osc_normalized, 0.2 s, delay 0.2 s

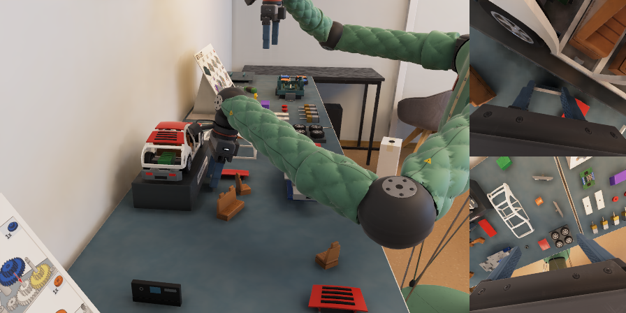R 739 -35 1187, 0 0 -100, 0 -100 0, 110. L 779 411 879, 22 13 -97, 50 -87 0, 51. Camera 418 1312 1336, 29 -88 -38, -95 -32 1

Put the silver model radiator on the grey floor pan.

[0.000, 0.000, 0.000, 0.000, 0.000, 0.000, -1.00, -0.008, -0.006, 0.025, 0.000, 0.000, 0.000, 0.25]
